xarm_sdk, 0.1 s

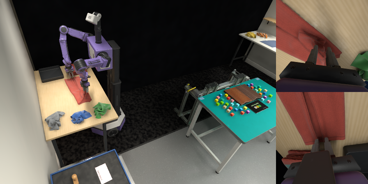R 353 -187 857, -9 0 -100, 100 0 -9, 20. L 271 150 870, 0 0 -100, -52 86 0, 30. Base. Camera 563 1729 2219, -39 -65 -65, -89 46 8
right.set_servo_cartesian([352.8, -187.2, 857.0, -175.0, 0.1, 89.8])
right.set_gripper_position(178)
left.set_servo_cartesian([270.6, 149.8, 870.2, -179.9, -0.1, -148.9])
left.set_gripper_position(268)
base.move(0.0, 0.0, 0.0)

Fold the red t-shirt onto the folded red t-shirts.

left.set_servo_cartesian([267.5, 151.3, 865.6, -180.0, -0.1, -143.2])
base.move(0.2, 0.0, 0.0)
